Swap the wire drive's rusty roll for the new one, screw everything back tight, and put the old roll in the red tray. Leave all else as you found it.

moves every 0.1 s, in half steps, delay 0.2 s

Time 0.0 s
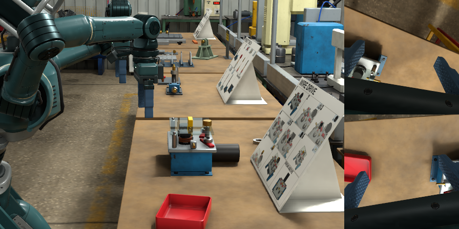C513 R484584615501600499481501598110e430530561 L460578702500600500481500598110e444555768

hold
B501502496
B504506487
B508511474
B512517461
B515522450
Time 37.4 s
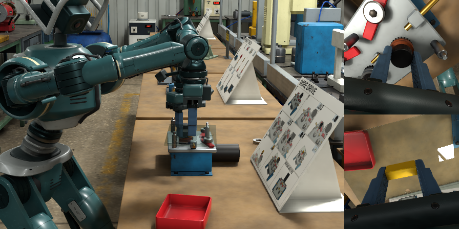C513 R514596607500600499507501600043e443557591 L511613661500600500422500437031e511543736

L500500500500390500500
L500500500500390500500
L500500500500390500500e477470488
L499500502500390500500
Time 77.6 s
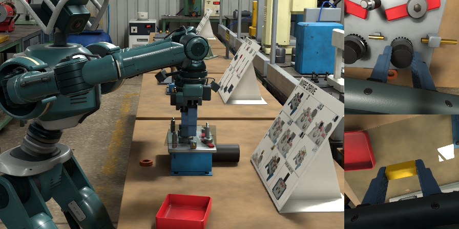C513 R514596607500600499507501600043e443557591 L512612661500600500475500403030e514551737

L498504499500614500500e505518498
L498504499500614500500
L500502500500612500500
L500502500500612500500
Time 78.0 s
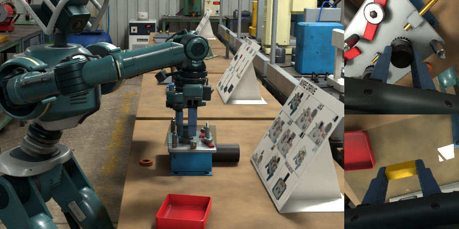C513 R514596607500600499507501600043e443558591 L511612661500600500410500456030e515554737

L500504500500612500500
L500504500500612500500
L500504500500614500500
L502502501500612500500
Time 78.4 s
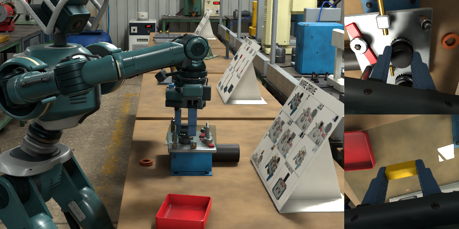C513 R514596607500600499507501600043e443557591 L510612662500600500408500539030e516558737

L502502501500612500500e502506501
L502502501500612500500
L502502501500612500500
L502502501500614500500
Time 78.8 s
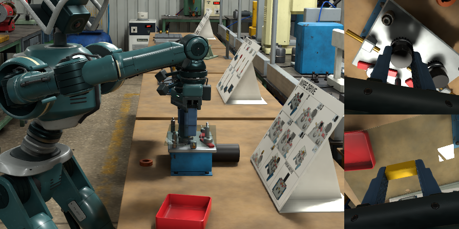C513 R514596607500600499507501600043e443557591 L510612663500600500469500595030e517560737

L502502501500614500500
L504502500500612500500
L504504500500612500500
L504504500498612499500
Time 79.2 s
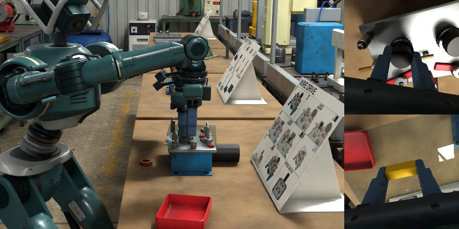C513 R514596607500600499507501600043e443557591 L511612664500600500552500585030e517563737

L504504500498604499514
L503504499500564500510
L501502498500522500500
hold
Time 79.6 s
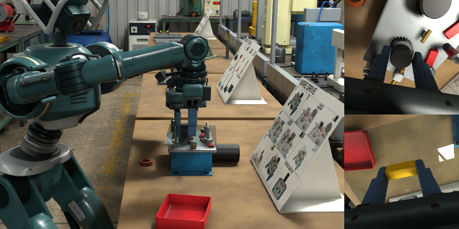C513 R514596607500600499507501600043e443557591 L513612663500600500597500524040e518565737

hold
L501500503500500500500
hold
L500500500
hold
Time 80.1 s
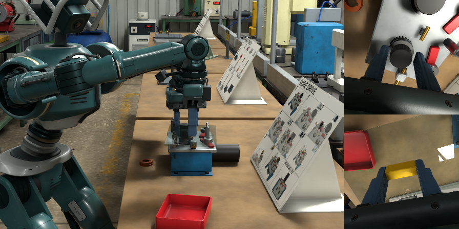C513 R514596607500600499507501600043e443557591 L513612663500600500598500520040e518566737

L500500500500492500500
L500500500500450500500e499488502
L500498500500406500500
L500498500500388500500
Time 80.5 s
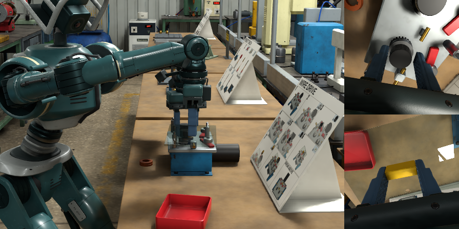C513 R514596607500600499507501600043e443557591 L513613663500600500596500527040e518566737

L500502500500384500500
L498502499500384500500
L498500499500384500500
L500500500500382500500e497484501
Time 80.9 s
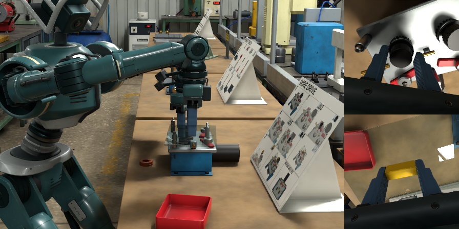C513 R514596607500600499507501600043e443557591 L512613664500600500543500591040e517563737

L501500498500382500500
L501498498498384499500
L500500500500384500500
L499500502500384500500
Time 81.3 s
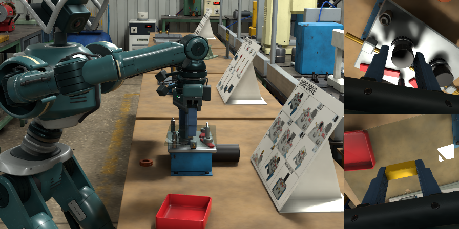C513 R514596607500600499507501600043e443557591 L511613663500600500455500590040e517561737

L500500500500384500500
L500498500500384500500e496482500
L500498500500384500500e494478499
L500498500500384500500
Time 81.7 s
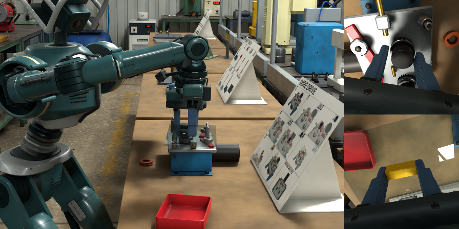C513 R514596607500600499507501600043e443557591 L511613662500600501402500521040e516559737

L500500500500384500500
L500500500500382500500
L498500499500382500500
L500500500500384500500
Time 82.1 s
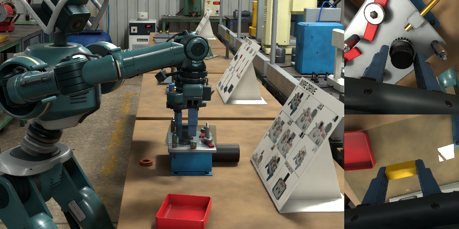C513 R514596607500600499507501600043e443557591 L512612661499600500422500437040e515555737

L500500500500384500500e490476498
L500500500500384500500
L498500499500392500460
L500500500500438500500
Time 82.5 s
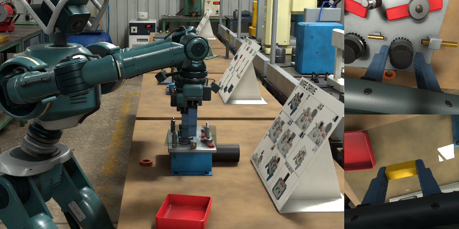C513 R514596607500600499507501600043e443557591 L513613661500600500501500400040e514550737

L500500500500492500500
L502500496500550500500
L502500496500596500500
L502500496500616500500
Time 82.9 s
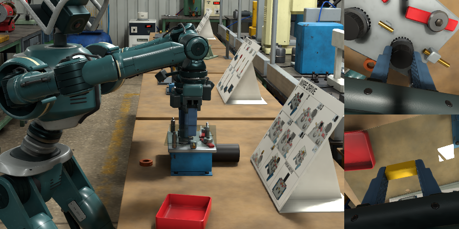C513 R514596607500600499507501600043e443557591 L513613661499600500531500405030e513548737

L501500498500618500500
L501500498500618500500
L501500498500618500500
L501500498500618500500e504512500
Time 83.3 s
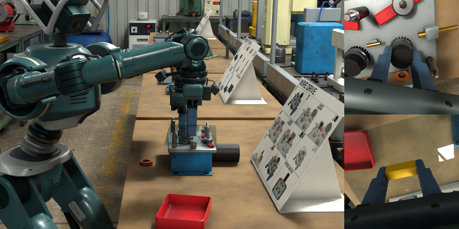C513 R514596607500600499507501600043e443558591 L512613661500600500449500414030e514552737

L501500498500618500500e504510500
L501500498500616500500e504514500
L501500498500618500500e504516500
L501500498500618500500e503516499
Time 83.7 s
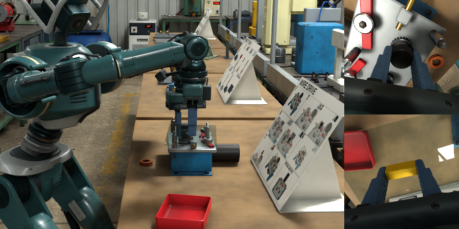C513 R514596607500600499507501600043e443557591 L511613661500600501401500485030e516556737

L501500498500620500500e503516499
L501500498500618500500e503514499
L503500499500618500500
L503500499500618500500
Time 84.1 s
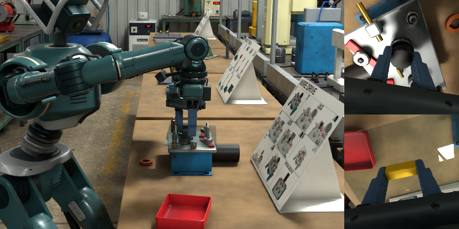C513 R514596607500600499507501600043e443558591 L510613662501600501427500568030e516559737

L503500497500618500500
L503500497500618500500
L503500497500618500500
L503500497500618500500
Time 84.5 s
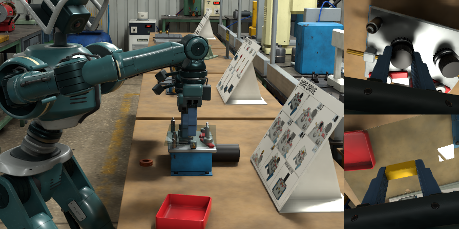C513 R514596607500600499507501600043e443557591 L511613663501600500507500600030e517562737

L502500496500616500500
L502500496500618500500
L502500496500610500515e499502497
L502500496500570500510
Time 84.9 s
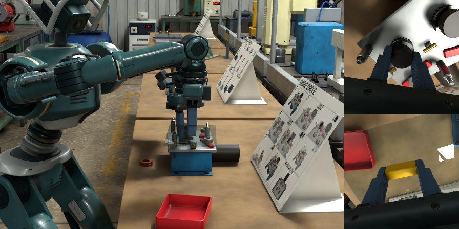C513 R514596607500600499507501600043e443557591 L512613663500600500581500558030e517565737

hold
L500498500500504500500
hold
hold
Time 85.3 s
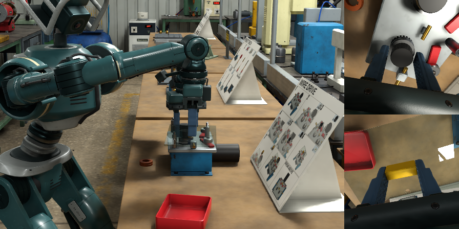C513 R514596607500600499507501600043e443558591 L513613663500600500598500520040e517565736

L500500500500450500500
L499500502500400500500
L501500503500386500500
L502500501500384500500
L500500500500382500500
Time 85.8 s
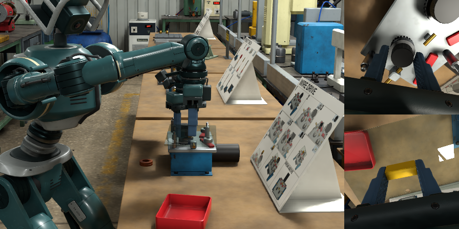C513 R514596607500600499507501600043e443558591 L512613663500600500584500554040e517564737

L498500499500384500500
L500500500500386500500e497484501
L500500500500384500500
L500500500500382500500
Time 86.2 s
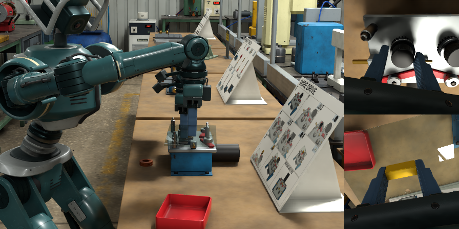C513 R514596607500600499507501600043e443558591 L511613663500600500511500599040e517563737

L499500502500382500500
L500498500500384500500
L500500500500386500500
L500502500500384500500
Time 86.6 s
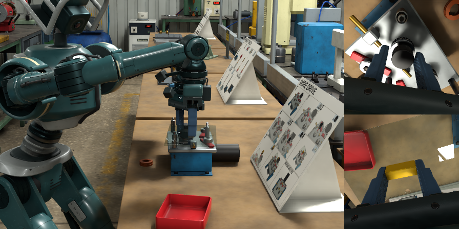C513 R514596607500600499507501600043e443558591 L511613662500600500428500570040e516560737

L500500500500384500500e495480502
L500498500500382500500
L500498500500382500500
L500500500500384500500
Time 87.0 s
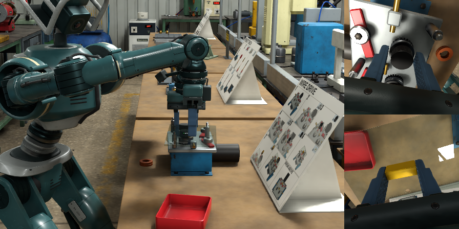C513 R514596607500600499507501600043e443558591 L511613661500600501401500489040e516557737

L498500499500384500500
L500500500500384500500
L500500500500384500500
L500500500500384500500
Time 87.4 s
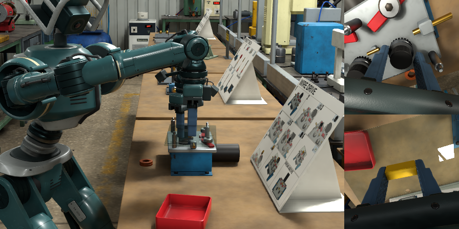C513 R514596607500600499507501600043e443558591 L512613661499600500448500415040e515553737

L498500499500392500460e492474499
L499500502500438500500
L499498502500494500500
L499500502500552500500
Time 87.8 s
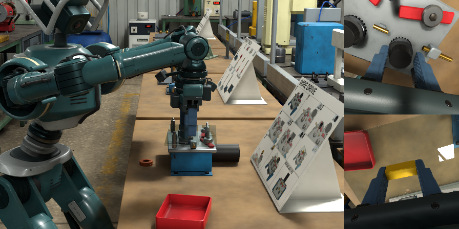C513 R514596607500600499507501600043e443557591 L513613661499600500531500405040e513549737

L500500500500594500500
L500500500500612500500
L501500498500616500500
L501500498500616500500
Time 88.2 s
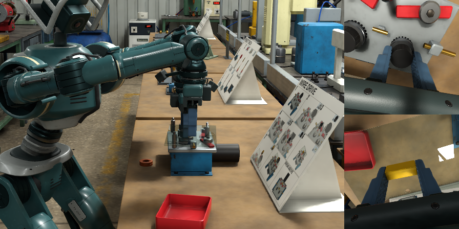C513 R514596607500600499507501600043e443557591 L512613661499600500501500400031e514550737

L501500498500616500500
L501500498500614500500
L501500498500616500500
L501500498500616500500e503510499
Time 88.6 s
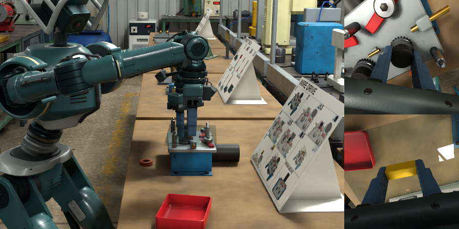C513 R514596607500600499507501600043e443557591 L511613661499600501423500436030e515555737

L501500498498616499500e502508501
L501500498500616500500
L501502498500616500500
L501502498500614500500
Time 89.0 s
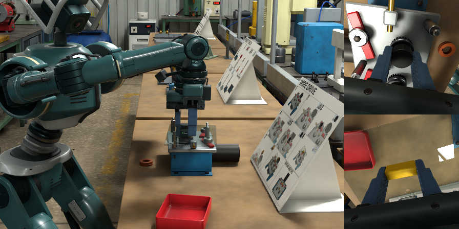C513 R514596607500600499507501600043e443557591 L510613662500600501402500520030e516558737

L501502498499616502500
L501502498499618502500
L501502498500616500500
L501502498500616500500e502506501
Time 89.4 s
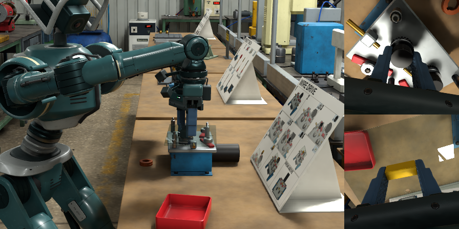C513 R514596607500600499507501600043e443557591 L511613663500600501453500588030e517561737

L501502498500616500500e500504500
L501502498500616500500
L501502498500616500500
L501502498500616500500
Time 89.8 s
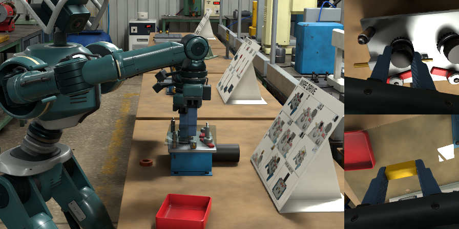C513 R514596607500600499507501600043e443557591 L511613663501600500540500592030e517563737

L501502498500606500500
L501502498500566500500
L501502498500522500500
L501502498500504500500
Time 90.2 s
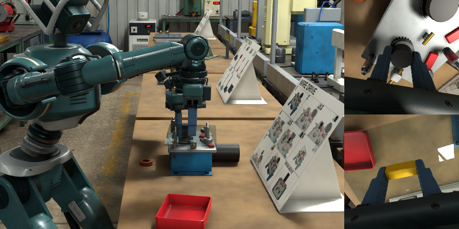C513 R514596607500600499507501600043e443558591 L512613663500600500596500529030e517565737

hold
L500500500
hold
hold
hold
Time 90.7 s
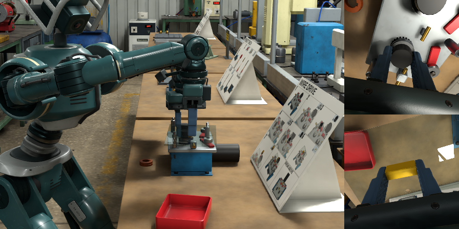C513 R514596607500600499507501600043e443558591 L512613663500600500598500519030e517566737

L500500500500500500514
L500500500500500500510
hold
hold
L500500500500496500500
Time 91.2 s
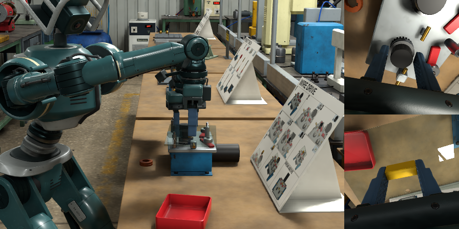C513 R514596607500600499507501600043e443558591 L512613663500600500598500519040e517566737

L501500498500462500500
L501502498500420500500
L501500498500398500500
L500500500500394500500
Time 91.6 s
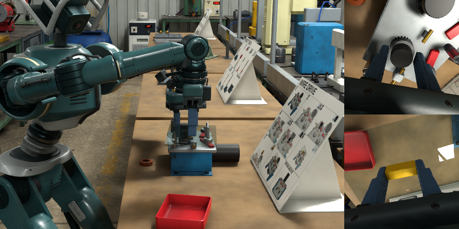C513 R514596607500600499507501600043e443558591 L512613663500600500592500539040e517566737

L500500500500392500500
L500500500500394500500
L500500500500394500500
L500500500500392500500e497484501
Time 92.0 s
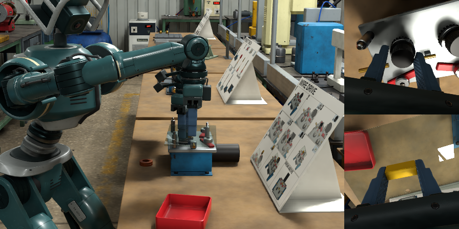C513 R514596607500600499507501600043e443558591 L512613663501600500534500594040e517564736

L500500500500392500500
L500498500500392500500
L500500500500394500500
L500500500500394500500
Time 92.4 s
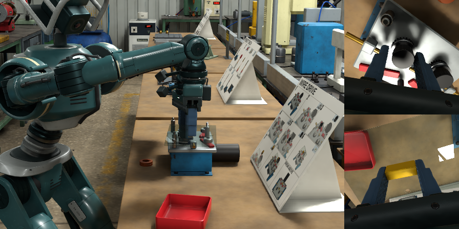C513 R514596607500600499507501600043e443558591 L511613662500600501454500589040e517562737

L500500500498392499500
L499498502498394499500
L499500502500394500500e495482502
L499500502502392501500
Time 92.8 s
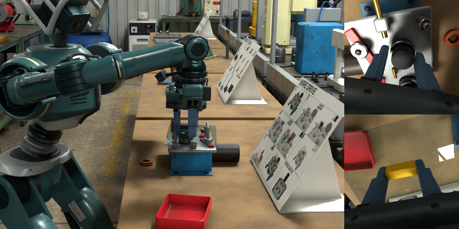C513 R514596607500600499507501600043e443558591 L511613661500600500404500527040e516560737

L500498500500392500500
L502500501500394500500
L502500501500394500500
L500500500500392500500
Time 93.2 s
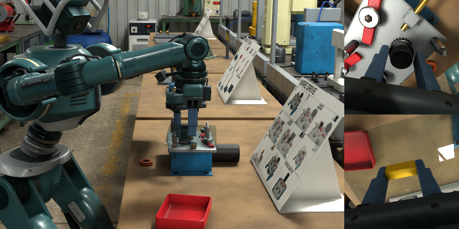C513 R514596607500600499507501600043e443558591 L511613661500600500415500448040e515556737

L498500499500394500500
L498500499500394500500
L500500500500394500500
L500500500500398500460e492476499
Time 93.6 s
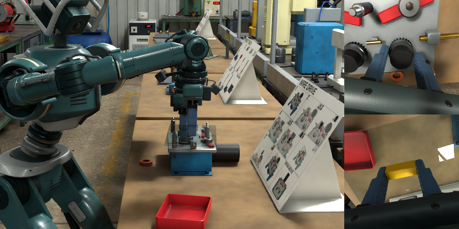C513 R514596607500600499507501600043e443558592 L512613661499600500481500402040e515554737

L500500500500430500500
L500500500500472500500
hold
L501498498500504500500
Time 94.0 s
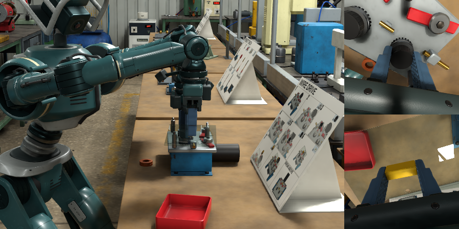C513 R514596607500600499507501600043e443558591 L513613662500600500541500409030e513550737

L501500498500538500500
L501500498500582500500
L501500498500606500500
L501500498500612500500
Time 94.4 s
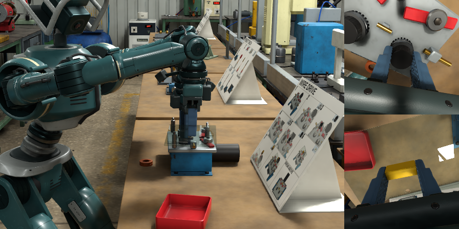C513 R514596607500600499507501600043e443558591 L513613661500600500523500403030e513550737

L501498498500612500500
L501498498500612500500
L501498498500610500500
L501498498500610500500
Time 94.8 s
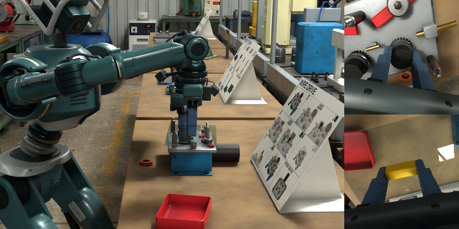C513 R514596607500600499507501600043e443558591 L512613661500600500442500418030e515554737

L501498498500610500500e503508499
L501498498500610500500
L501498498500610500500
L503498499500610500500
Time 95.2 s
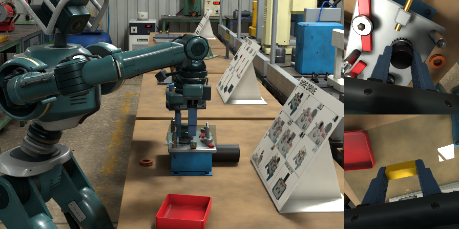C513 R514596607500600499507501600043e443558591 L511613661500600500401500488030e516558737

L503500499500612500500
L503500499500610500500
L503500499500610500500
L503500499500610500500
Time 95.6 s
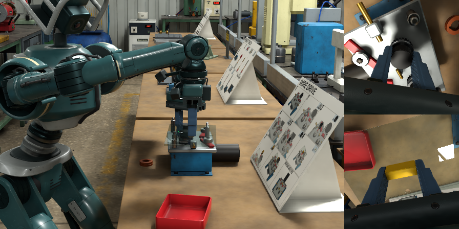C513 R514596607500600499507501600043e443558591 L510613662500600501425500566030e517561737

L505500498500610500500
L505500498500610500500e500504500
L503500497500586500500
L503500497500556500500
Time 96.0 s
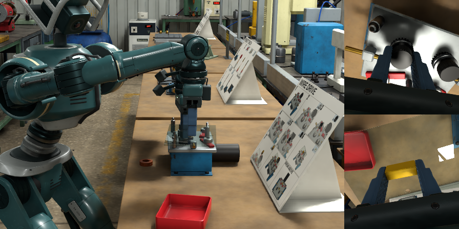C513 R514596607500600499507501600043e443558591 L511613663500600500498500600030e517563737

L503500497500540500500
L503500497500536500500
L503500497500536500500
L503500497500538500500
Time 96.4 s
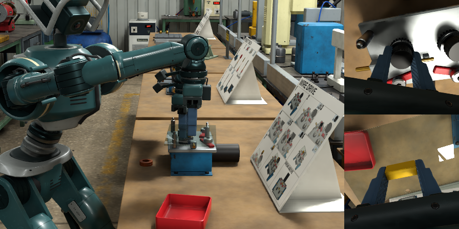C513 R514596607500600499507501600043e443558591 L511613664500600500540500592030e517564737

L503500497500538500500
L503500497500538500500
L503500497500536500500
L503500497500536500500
